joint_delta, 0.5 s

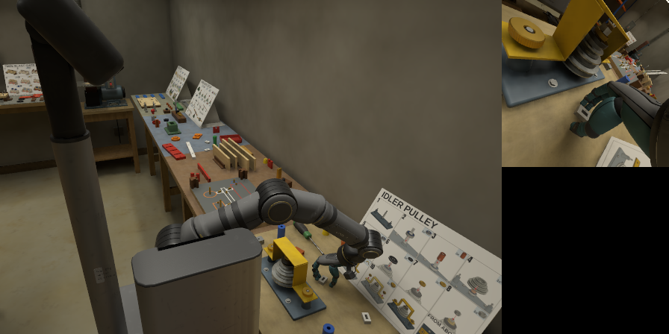R joints 105 56 3 71 27 79 -139, 33 -435 16, 0 0 -100, 91 41 0, 34, tips 13 16 104, 18 63 105, 4 63 105. Torso joints 582. Base. Camera -594 107 765, 83 -37 -42, -40 -91 2

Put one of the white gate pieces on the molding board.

R495507502489494509495501t500501500i500500500m500500500 B500500500
